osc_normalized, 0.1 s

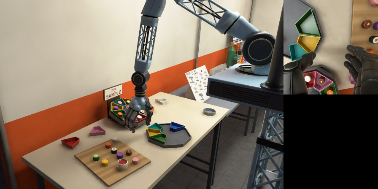R 567 190 100, 1 2 -100, 27 96 2, 94, tips 0 -60 176, 30 58 178, 0 58 178, -30 58 178. Camera -190 1100 717, 59 -73 -34, -77 -64 1

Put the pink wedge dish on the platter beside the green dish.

[0.041, 0.083, 0.012, 0.000, 0.001, 0.108, -0.24, 0.000, 0.000, 0.000, 0.000, 0.000, 0.000, 0.000, 0.000, 0.000, 0.000, 0.000, 0.000]
